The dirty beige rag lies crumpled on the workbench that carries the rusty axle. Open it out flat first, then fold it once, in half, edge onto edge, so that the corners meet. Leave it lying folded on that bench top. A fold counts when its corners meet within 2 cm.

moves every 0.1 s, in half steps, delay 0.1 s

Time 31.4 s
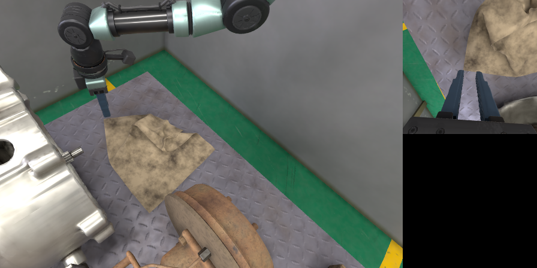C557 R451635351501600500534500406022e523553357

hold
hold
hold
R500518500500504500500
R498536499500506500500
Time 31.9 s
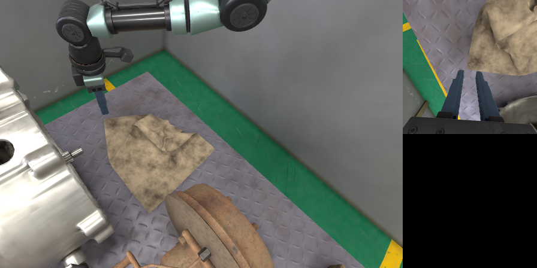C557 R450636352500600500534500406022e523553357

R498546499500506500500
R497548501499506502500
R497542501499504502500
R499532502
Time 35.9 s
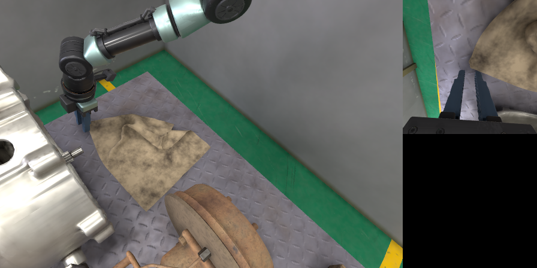C557 R436647343480598500569514429018e514549354

R514460500
R529448503499506497500
R548446503498514496500
R568452507497520493500
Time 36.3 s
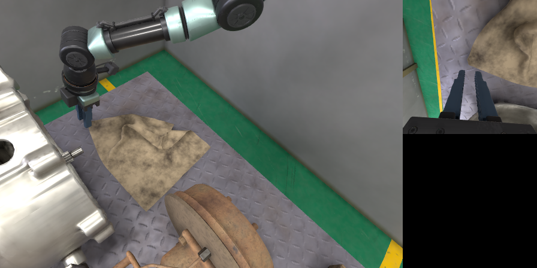C557 R440638343481598500567513427018e526555354

R584460508497524491500
R591464511497526491500
R594464510497528491500
R594464510498528489500
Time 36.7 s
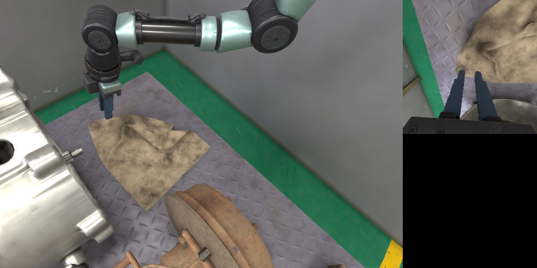C557 R459629345486599500553508416018e545559347

R594466510498528489503
R594466510498530489500
R593466509498528489500e561490449
R588466509499526490500
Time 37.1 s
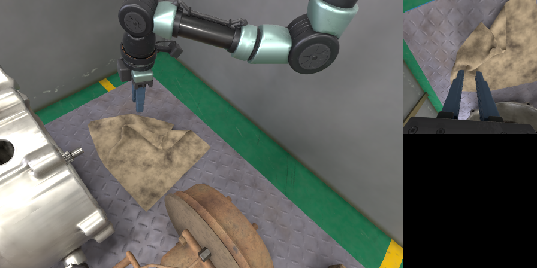C557 R479621347493600500534503406021e560559336

R581470509499524490500
R560480507501518491500
R538488504500512493500
R519494501
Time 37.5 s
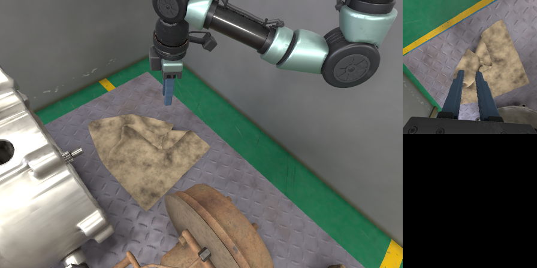C557 R495615349499600500519501402021e569556330

R506498499501502498500
R500500500
hold
R500504500500502500500
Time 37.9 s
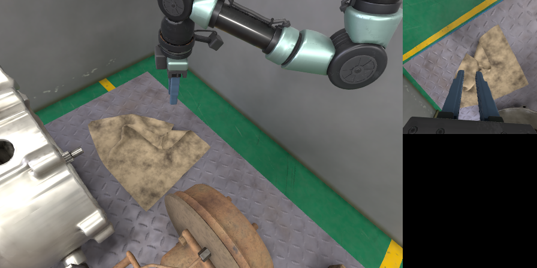C557 R496615349500600501517501402021e569556329

R501522503500512500500
R499542504500522500500
R498560506497532501500
R498570506499538502500
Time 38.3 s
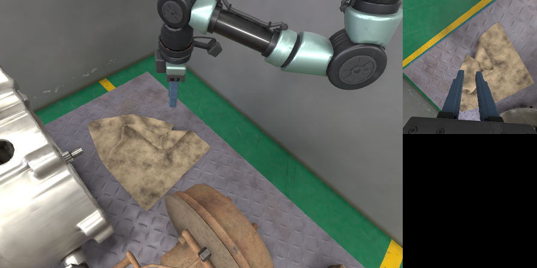C557 R496621349500600500506500400021e568556329

R498570506500538500500
R498562506500534500500
R498546506499524502500
R499528504499514502500
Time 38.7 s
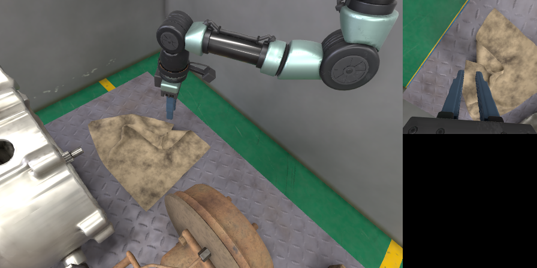C557 R496636351500600500478500402021e566556329

R501512503500506500500
R500502500500502500500
hold
R501500498
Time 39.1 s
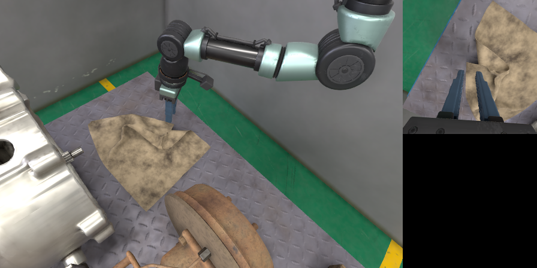C557 R496638351500600499474499403021e565556329

R500502500
R501514503
R501528503502498501500
R502536504503496499500
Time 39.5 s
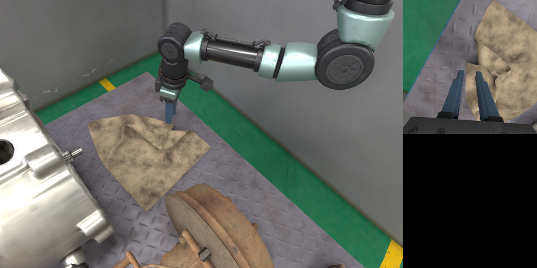C557 R496642352500600500475500403021e565557329

R502538504501496498500
R501534503e489502502
R502526501
R500516500
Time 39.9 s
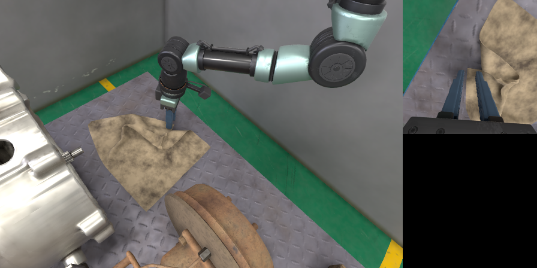C557 R496649352500600500476500403021e563557331

R500510500
hold
hold
R500506500500500500479
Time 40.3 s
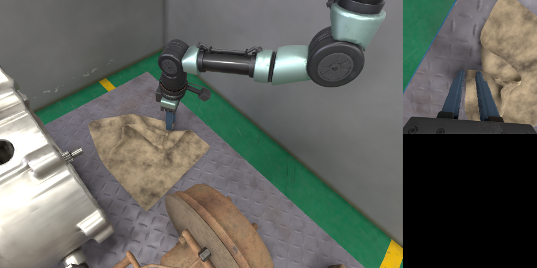C557 R496650352500600500476500403021e562557331

hold
hold
hold
hold
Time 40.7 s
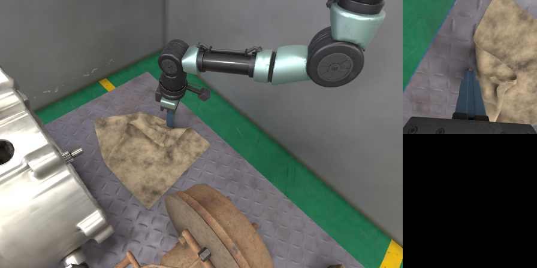C557 R496650352500600500476500403000e562557331

hold
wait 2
R502492501500500500510
R502480501500500500521
R500470500
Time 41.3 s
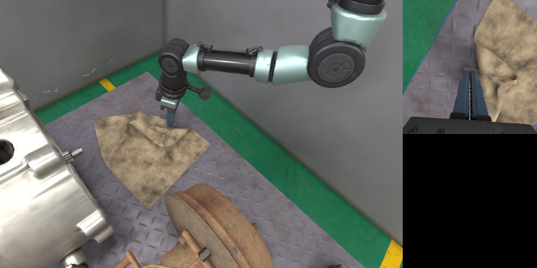C557 R496648352500600500476500403016e563557330

R501470498
R501480498
R500490500
hold
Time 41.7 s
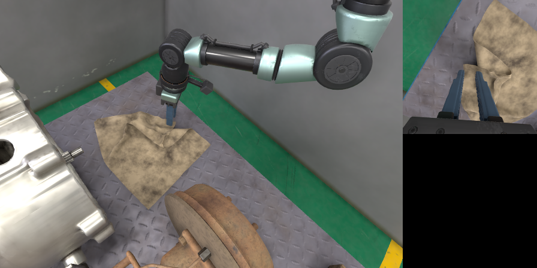C557 R496643352500600500476500403021e564557329

hold
hold
R502512504500488500500
R504522508501480498500
R503528507501482498500
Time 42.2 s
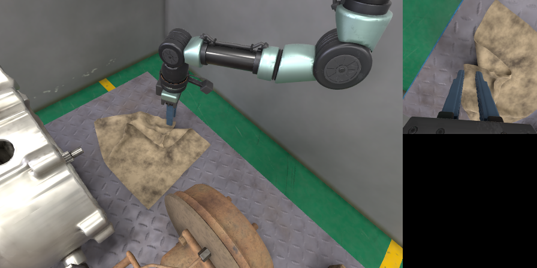C557 R497645353500600500482500402021e564557330

R501528506500486500500
R501520503
R502512501
R500508500
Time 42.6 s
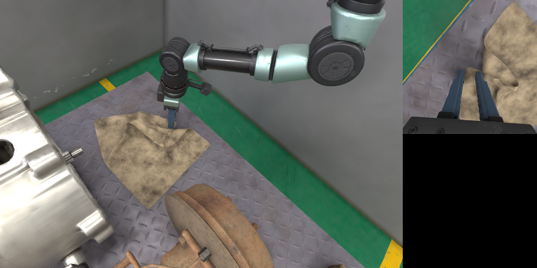C557 R497650354500600500490500400021e563557332

hold
hold
R500504500502500501490
R500504500502500501490
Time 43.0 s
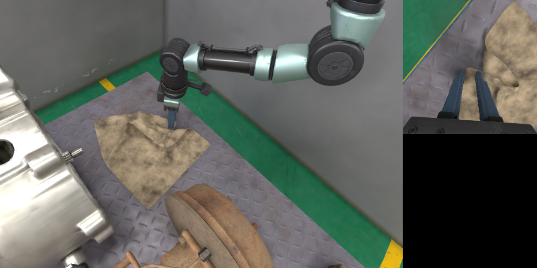C557 R497650353500600500490500400014e563557332

R502506501501500498493
R502506501501500498494
hold
hold
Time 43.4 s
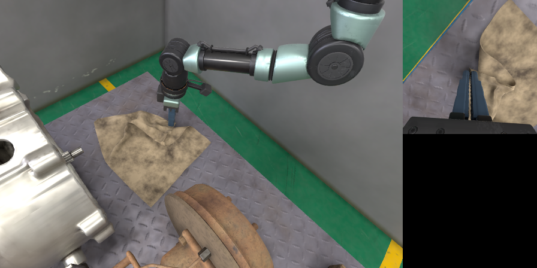C557 R497650353500600500491500400003e563558332

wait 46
R492480504500490500500
R480454508500480500500
R469432510500472500500
R462422513500466500500
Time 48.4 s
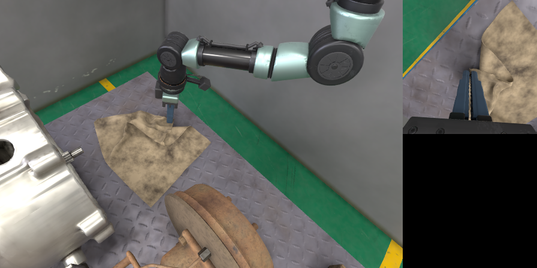C557 R494643355500600500501500400003e562558334

R453422517500464500500
R445428521500464500500
R443440527500462500500
R444456533500462500500
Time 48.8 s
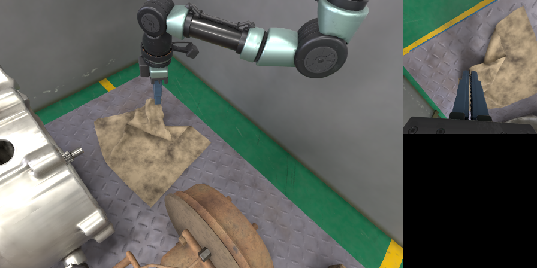C557 R483626359500600500529501404003e555559341

R457490543500464500500
R470526552500464500500
R478550558500466500500
R484562559500468500500
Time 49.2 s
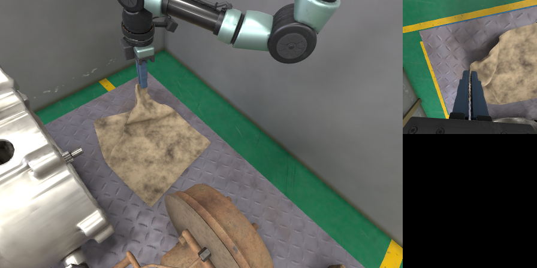C557 R474627369500600500555500416003e545559349

R490564554500472500500
R492560548500478500500
R491552542501484503500
R493546536501488503500
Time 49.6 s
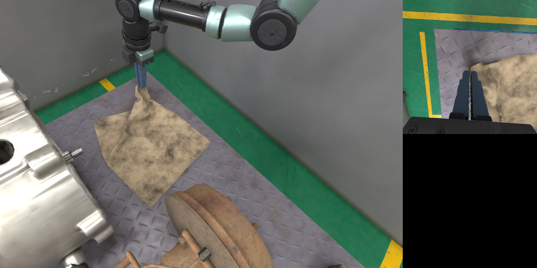C557 R472640380501600500570499428003e539558355

R497534527502490501500
R498522518
R497510508500498500500
R499502502
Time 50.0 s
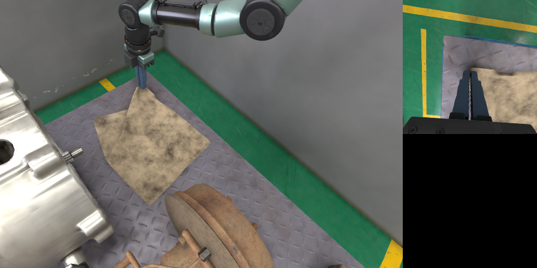C557 R471647386500600500574500433003e536557359

hold
hold
R500500500500500500507
hold
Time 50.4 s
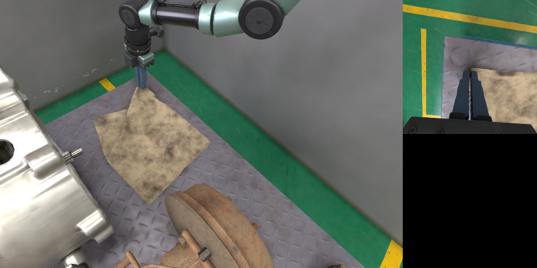C557 R471647386500600500574500433003e536557358

hold
hold
R500498500500500500509
R500492500
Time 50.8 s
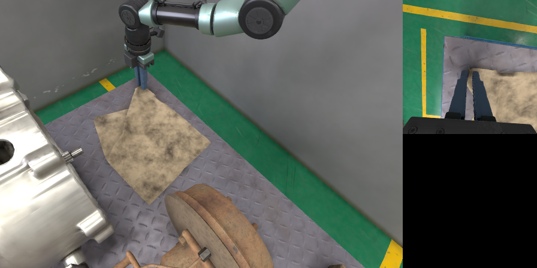C557 R471647386500600500574500433016e536557358

R501482498
R502462497
R504442493500500500515
R514428483
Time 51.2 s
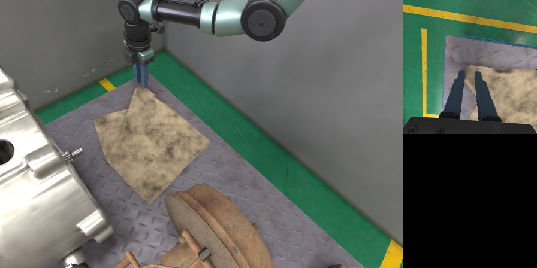C557 R471641385500600500574500433025e539558356

R522420474500500500518
R528416466
R532416463501500498519
R530420462
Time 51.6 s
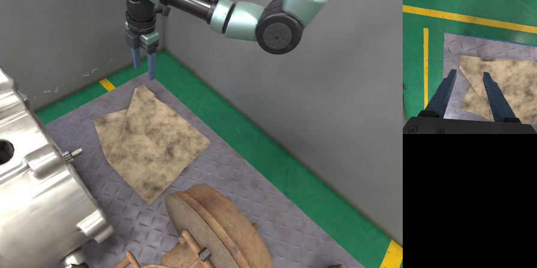C557 R476622379499600501574501433057e547559349

R529426464498500499506
R522446474
R514466483
R507484490
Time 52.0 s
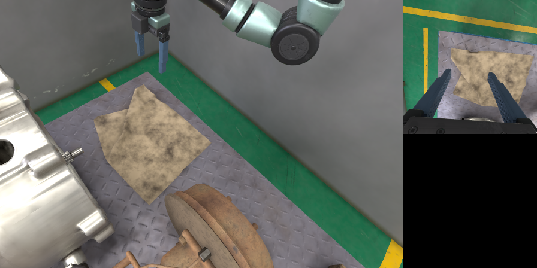C557 R481608373499600500574501433070e551560345

hold
hold
hold
R481516489501482498494
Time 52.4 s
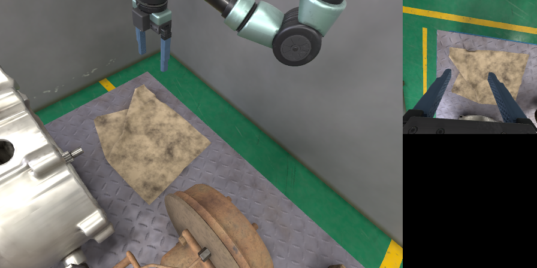C557 R482607372500600500574500433070e551560345

R458534477503464499483
R443546467502450501500
R435552461502440501490
R430556458504436501500
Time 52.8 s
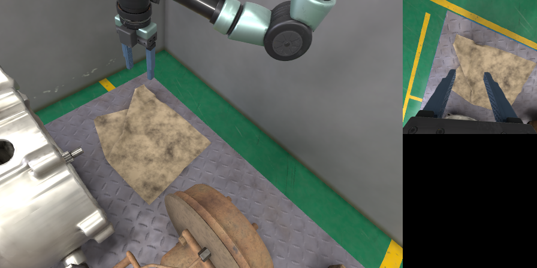C557 R470617365500600502593501464044e544559349

R428558457504434501490
R427558458503434502500e440486532
R429556459503434502489
R434554463504438501500
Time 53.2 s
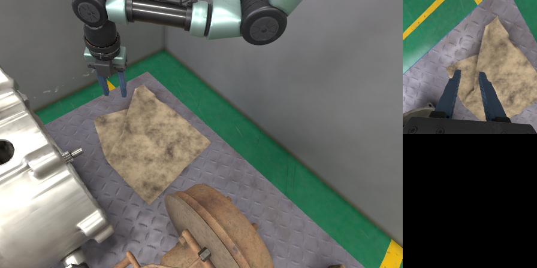C557 R454630356499600505599501514023e530556356

R436550462503442499500
R451536472502458501500
R469522482501474503500
R485510490499486502500
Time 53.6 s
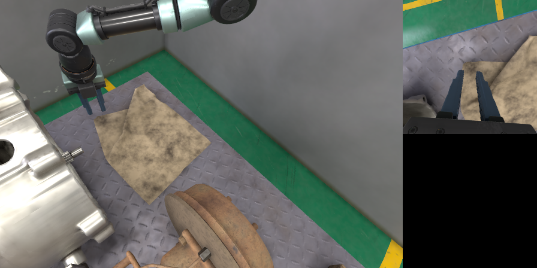C557 R444638349498600506589499545023e516549357

hold
hold
hold
R497514501503502502500
R497528501507504504500
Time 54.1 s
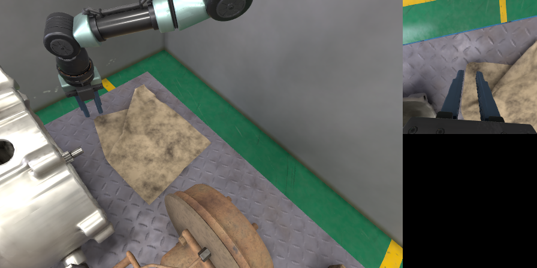C557 R443639349497600506588500547023e515549356

R497536501509506504500
R496540499508506503500
R496534499505504503500
R498524499
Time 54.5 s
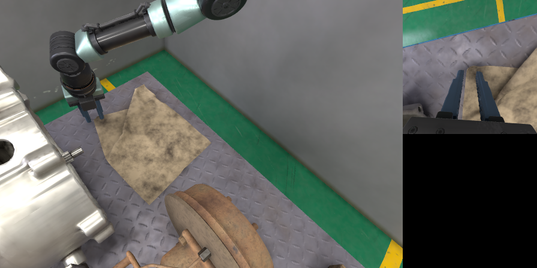C557 R443647349495599512590499544023e510546353

R500516500
R500510500
hold
R502506501500500500497
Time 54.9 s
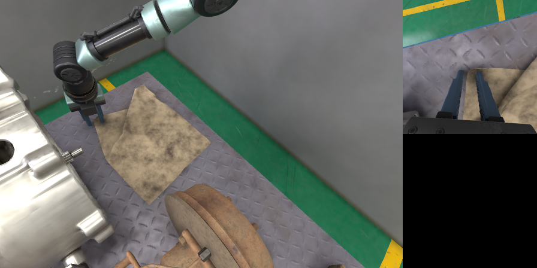C557 R442649349494599513590500543023e508545351

R502506501500500500477
hold
R503506499
hold
